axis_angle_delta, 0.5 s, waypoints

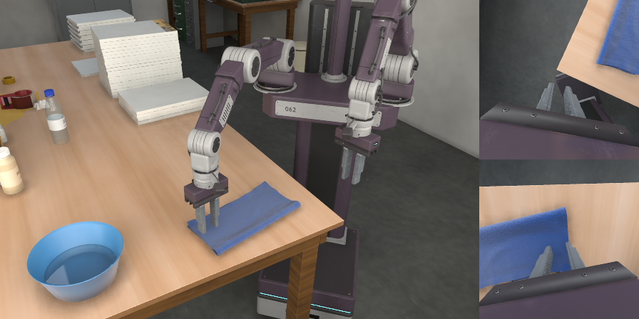R 557 -264 794, 0 0 -100, 84 -55 0, 32. L 358 98 891, 0 0 -100, -55 -84 0, 24. Camera 1392 63 1546, -82 -23 -52, -27 96 0

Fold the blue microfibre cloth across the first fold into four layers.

right position: 0.0 -0.2 -2.7; rotation: 0.27 -0.63 0.73 0.5
left position: 0.0 0.0 0.0
